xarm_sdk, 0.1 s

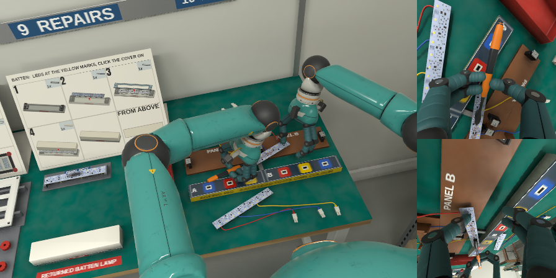R 566 -95 41, -27 29 -92, -88 -45 12, 54, tips 0 -36 145, 12 35 146, -12 35 146. L 514 97 51, 7 37 -93, 84 48 26, 6, tips 0 12 129, 12 -9 130, -12 -13 128. Base. Camera -82 176 910, 65 -3 -76, -17 -98 -10
right.set_servo_cartesian([566.0, -94.8, 40.8, 172.6, 22.2, -65.8])
right.set_gripper_position(366)
right.move_thumb(0.0, -36.2, 145.0)
right.move_index(11.5, 35.2, 146.1)
right.move_middle(-11.5, 35.2, 146.1)
left.set_servo_cartesian([514.1, 97.4, 50.6, 164.3, -16.0, 124.6])
left.set_gripper_position(42)
left.move_thumb(0.0, 12.4, 129.1)
left.move_index(11.5, -8.9, 130.0)
left.move_middle(-11.5, -13.1, 128.0)
base.move(0.0, 0.0, 0.0)

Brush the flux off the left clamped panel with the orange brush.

right.set_servo_cartesian([565.6, -95.1, 36.3, 171.8, 22.1, -66.1])
right.set_gripper_position(409)
right.move_thumb(0.0, -42.3, 145.8)
right.move_index(11.5, 35.6, 146.2)
right.move_middle(-11.5, 35.6, 146.2)
left.set_servo_cartesian([516.4, 91.5, 66.1, 164.4, -16.2, 124.6])
left.set_gripper_position(0)
left.move_thumb(0.0, 1.6, 123.3)
left.move_index(11.5, 4.4, 121.7)
left.move_middle(-11.5, -6.1, 123.8)
